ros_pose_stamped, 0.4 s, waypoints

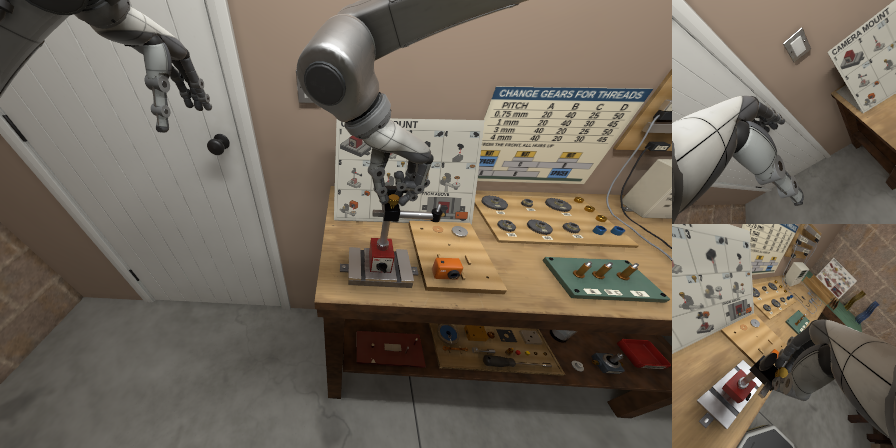R 527 -76 232, 0 0 -100, 22 -97 0, 15, tips 16 35 134, 26 66 135, 6 67 135, -11 43 71. L 586 293 353, 0 0 -100, -100 0 0, 104, tips 9 10 133, 25 -112 135, 7 -113 135, -11 -113 131. Base. Camera 141 7 485, 77 4 -64, 5 -100 0
right_pose: {position: {x: 0.5272, y: -0.0762, z: 0.2323}, orientation: {x: -0.994, y: -0.112, z: 0.002, w: 0.000}}
right_gripper: {position: 0.0147}
right_thumb: {thumb_x: 0.0160, thumb_y: 0.0353, thumb_z: 0.1340}
right_index: {index_x: 0.0255, index_y: 0.0655, index_z: 0.1347}
right_middle: {middle_x: 0.0064, middle_y: 0.0668, middle_z: 0.1351}
right_ring: {ring_x: -0.0109, ring_y: 0.0429, ring_z: 0.0713}
left_pose: {position: {x: 0.5863, y: 0.2932, z: 0.3531}, orientation: {x: 0.707, y: -0.707, z: 0.000, w: 0.001}}
left_gripper: {position: 0.1037}
left_thumb: {thumb_x: 0.0088, thumb_y: 0.0099, thumb_z: 0.1331}
left_index: {index_x: 0.0249, index_y: -0.1125, index_z: 0.1348}
left_middle: {middle_x: 0.0065, middle_y: -0.1126, middle_z: 0.1353}
left_ring: {ring_x: -0.0114, ring_y: -0.1132, ring_z: 0.1313}
base: {forward: 0.0000, left: 0.0000, turn_left: 0.000}

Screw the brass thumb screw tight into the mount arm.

right_pose: {position: {x: 0.5267, y: -0.0773, z: 0.2322}, orientation: {x: -0.999, y: -0.046, z: 0.002, w: 0.000}}
right_gripper: {position: 0.0000}
right_thumb: {thumb_x: 0.0173, thumb_y: 0.0486, thumb_z: 0.1303}
right_index: {index_x: 0.0244, index_y: 0.0598, index_z: 0.1336}
right_middle: {middle_x: 0.0065, middle_y: 0.0592, middle_z: 0.1325}
right_ring: {ring_x: -0.0109, ring_y: 0.0432, ring_z: 0.0659}
left_pose: {position: {x: 0.5859, y: 0.2923, z: 0.3536}, orientation: {x: 0.707, y: -0.707, z: 0.000, w: 0.000}}
base: {forward: 0.0002, left: -0.0006, turn_left: 0.000}
